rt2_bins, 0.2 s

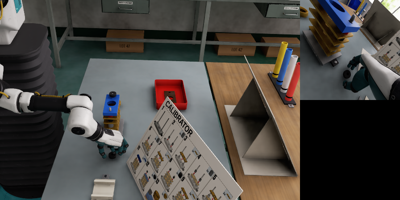R 450 -489 824, 0 0 -100, 94 33 0, 44, tips 15 17 125, 24 76 125, 6 76 125, -10 40 66, -22 39 60. Base. Camera 498 -1347 1683, 8 81 -58, 100 -8 3

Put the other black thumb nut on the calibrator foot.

0 128 128 123 128 128 128 138 128 128 128 128 128 128 128 128 128 128 128 128 128 128 128 128 128 128
